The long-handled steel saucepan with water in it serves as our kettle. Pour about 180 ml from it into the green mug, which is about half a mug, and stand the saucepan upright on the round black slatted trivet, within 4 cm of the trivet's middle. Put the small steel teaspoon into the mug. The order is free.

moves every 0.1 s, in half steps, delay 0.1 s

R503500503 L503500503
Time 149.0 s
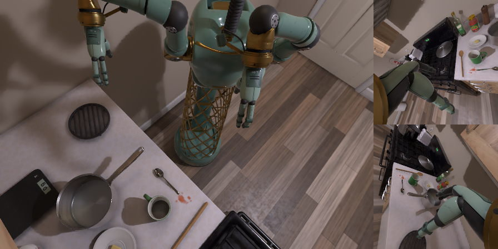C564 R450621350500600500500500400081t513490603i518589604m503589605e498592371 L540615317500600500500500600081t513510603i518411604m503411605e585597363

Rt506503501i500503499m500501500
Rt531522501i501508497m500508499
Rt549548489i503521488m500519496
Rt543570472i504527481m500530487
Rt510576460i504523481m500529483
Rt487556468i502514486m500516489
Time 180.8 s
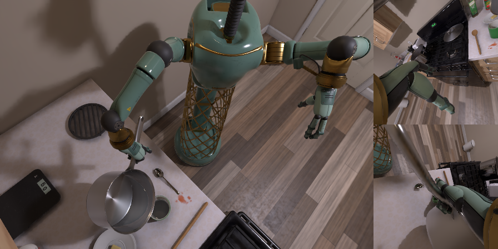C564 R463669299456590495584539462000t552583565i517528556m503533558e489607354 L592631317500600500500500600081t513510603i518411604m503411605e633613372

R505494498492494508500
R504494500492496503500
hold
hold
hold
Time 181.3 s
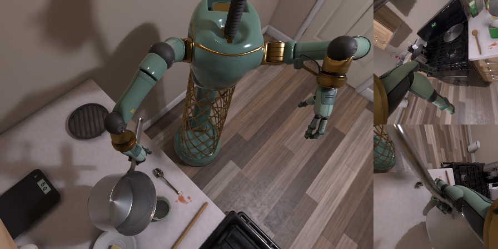C564 R463669298453588493584542465000t552583565i517528556m503533558e490607353 L592631317500600500500500600081t513510603i518411604m503411605e633613372

hold
R505492502492500499500
hold
hold
hold
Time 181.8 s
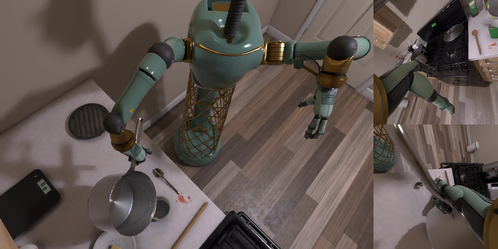C564 R463669298453588492584541465000t552583565i517528556m503533558e489607353 L592631317500600500500500600081t513510603i518411604m503411605e633613372

R503494503
hold
hold
hold
hold
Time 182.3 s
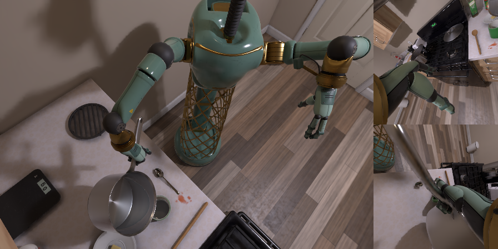C564 R463669298453588492584541465000t552583565i517528556m503533558e489607353 L592631317500600500500500600081t513510603i518411604m503411605e633613372

hold
hold
hold
hold
hold
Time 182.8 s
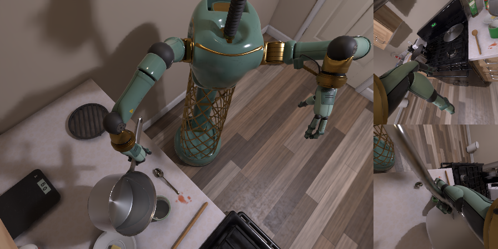C564 R463669298453588492584541465000t552583565i517528556m503533558e489607353 L592631317500600500500500600081t513510603i518411604m503411605e633613372

R505498504492500503500
R505504504491502505500
R506500505492502508500
R511494505493500510500
R514492502494500515500
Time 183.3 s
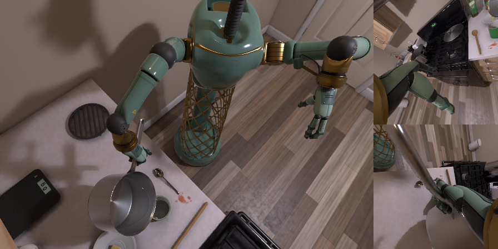C564 R463671298450586492582544464000t552583565i517528556m503533558e491607353 L592631317500600500500500600081t513510603i518411604m503411605e633613372

R517490501494500519500
R519488502494502519500
R516488503494502519500
R510490502
R507492503492500508500
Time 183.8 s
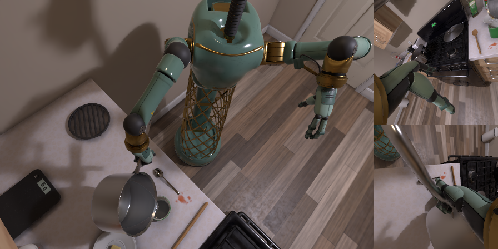C564 R466669297437577493574557464000t552583565i517528556m503533558e501607353 L592631317500600500500500600081t513510603i518411604m503411605e633613372

R505494502493500506500
R505494504493500506500
R505492502493500506500
R507492503
R507492503493500506500
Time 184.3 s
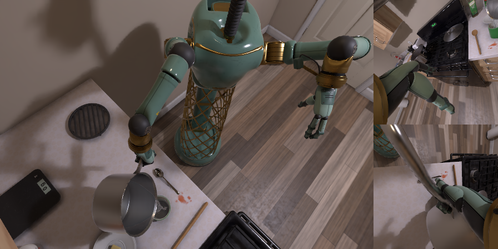C564 R467669297434575493571560464000t552583565i517528556m503533558e503607353 L592631317500600500500500600081t513510603i518411604m503411605e632613372

R507492503
R507492503493502506500
R507494503493502506500
R505494502493500506500
R505494502491500505500
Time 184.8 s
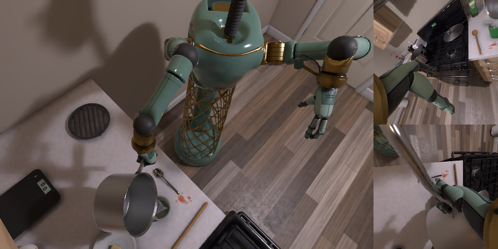C564 R468668297431572494569563463000t552583565i517528557m503533559e506607353 L592631317500600500500500600081t513510603i518411604m503411605e633613372

R505492504491500505500
R506492505493500506500
R507494503494500508500
R505494502493500506500
R496498505491500491500
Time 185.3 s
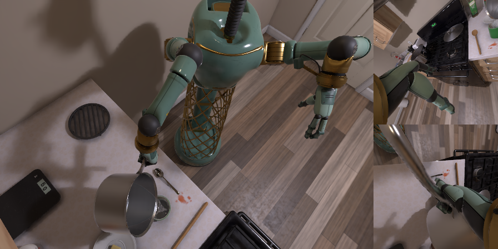C564 R468668297428569494566566463000t552582565i517528556m503533559e508608353 L592631317500600500500500600081t513510603i518411604m503411605e632613372

R484500506490500478500
R475502507490500469500
R473504506490500467500
R477502507490500467500
R482498505490498469500
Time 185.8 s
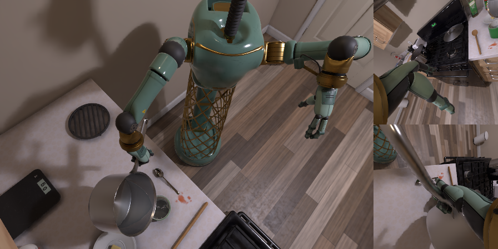C564 R463671298449586492581544461000t552583565i517528556m503533559e493607353 L592631317500600500500500600081t513510603i518411604m503411605e633613372

R487494505490498474500
R493492506489500480500
R498492504491500490500
R503492503
hold
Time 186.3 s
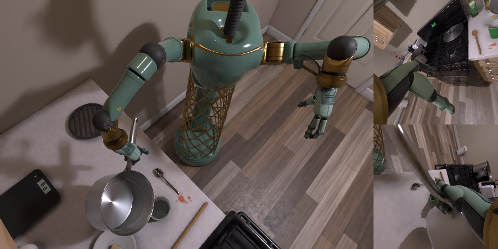C564 R460671298464593489587529461000t552583565i517528556m503533558e484608354 L592631317500600500500500600081t513510603i518411604m503411605e633613372

hold
hold
hold
hold
hold
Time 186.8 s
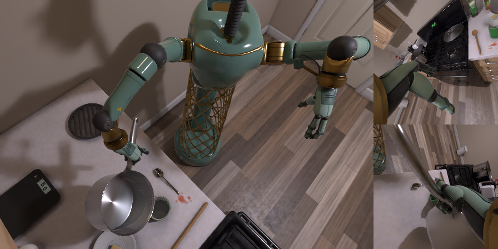C564 R460671298464593490587530461000t552583565i517528556m503533558e484608354 L592631317500600500500500600081t513510603i518411604m503411605e633613372

R505494504494500499500
hold
hold
hold
hold
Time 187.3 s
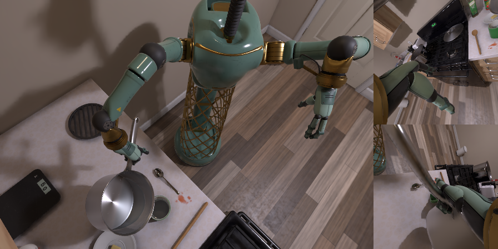C564 R461671298464593490587529461000t552583565i517528556m503533558e484608354 L592631317500600500500500600081t513510603i518411604m503411605e633613372

hold
R494494508492504499500
R483496514489510495500
R466496522486516492500
R454496530483520488500
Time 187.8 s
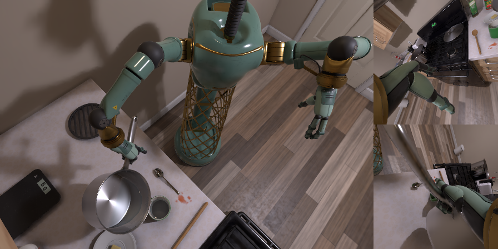C564 R458671299467594489586526456000t552583565i517528556m503533558e482608355 L592631317500600500500500600081t513510603i518411604m503411605e633613372

R449500536480524487500
R454500541480526487500
R468498543480526487500
R484496545480526487500
R497496547481526485500e473482541
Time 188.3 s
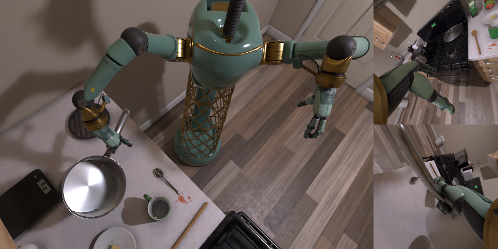C564 R445673309478596484575507435000t552583565i517527556m503532558e472605363 L592631318500600500500500600081t513510603i518411604m503411605e633613372

R503498547482526486500e474484543
R502498549482526487500e477490542
R500498550482526487500e483492538
R498498549482526486500e485494535
R500500548482524486500
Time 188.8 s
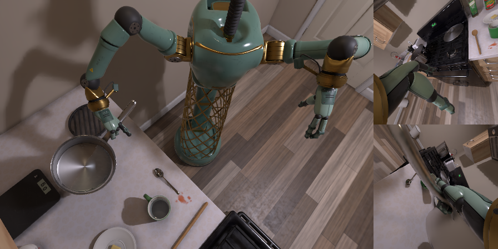C564 R445674321488596476556486418000t552583565i517527556m503532557e467600376 L592631318500600500500500600081t513510603i518411604m503411605e633613372

R500500548482524487500e488498532
R502498549482526487500
R502498549483526488500e494498524
R499500552483526488500e495502511
R491508560483524488500e488508508
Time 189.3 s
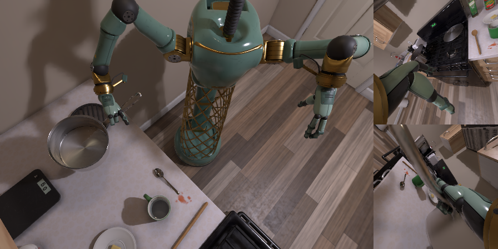C564 R444676335497593464528466410000t552583565i517527555m503532557e464599386 L592631318500600500500500600081t513510603i518411604m503411605e633613372

R485516568483522488500e476518505
R476526579485522489500e468528494
R470532587486522492500m501502493e457542488
R468532587488520492500e454552486
R471528581489518495500e456558487
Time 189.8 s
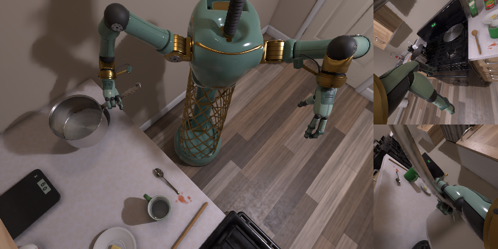C564 R438683353501589454505454411000t552583565i517527555m503531556e457605385 L592631318500600500500500600081t513510603i518411604m503411605e633612372

R481520564492512499500e467550490
R490512542494508499500m501502493e479534493
R497504521e491514496
hold
hold
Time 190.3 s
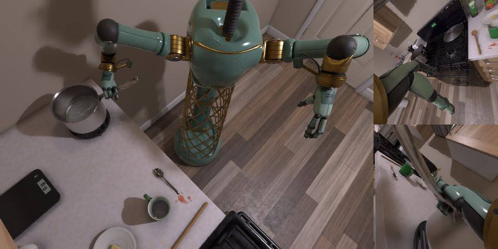C564 R433688364502587450494450413000t552583565i517526554m504530555e449617384 L592631318500600500500500600081t513510603i518411604m503411605e633613372

hold
R503494503500500509500
R502494505
hold
hold
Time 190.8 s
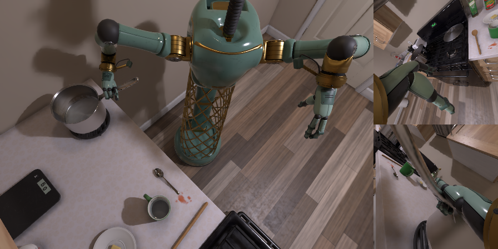C564 R433688364501587451495451413000t552583565i517526554m504530555e449617384 L592631318500600500500500600081t513510603i518411604m503411605e633613372

hold
hold
hold
hold
hold
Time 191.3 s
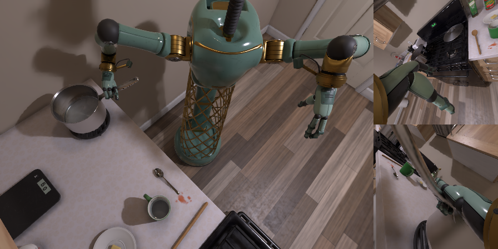C564 R433688364501587451494451413000t552583565i517526554m504530555e449617384 L592631318500600500500500600081t513510603i518411604m503411605e633613372

hold
hold
hold
hold
hold
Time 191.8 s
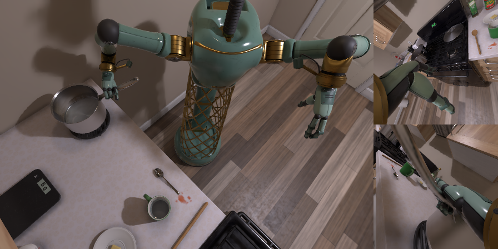C564 R433688364501587451495451413000t552583565i517526554m504530555e449617384 L592631318500600500500500600081t513510603i518411604m503411605e633613372

hold
hold
hold
hold
hold
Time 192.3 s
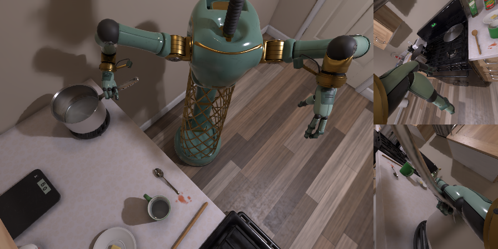C564 R433688364501587451494451413000t552583565i517526554m504530555e449617384 L592631318500600500500500600081t513510603i518411604m503411605e633613372

hold
hold
hold
hold
hold
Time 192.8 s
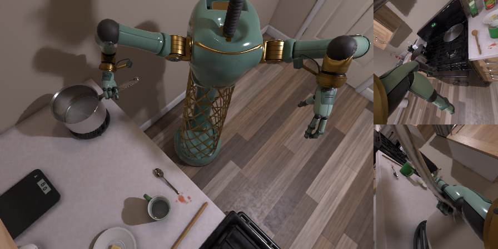C564 R433688364501587451495451413000t552583565i517526554m504530555e449617384 L592631318500600500500500600081t513510603i518411604m503411605e633613372

hold
hold
hold
hold
hold
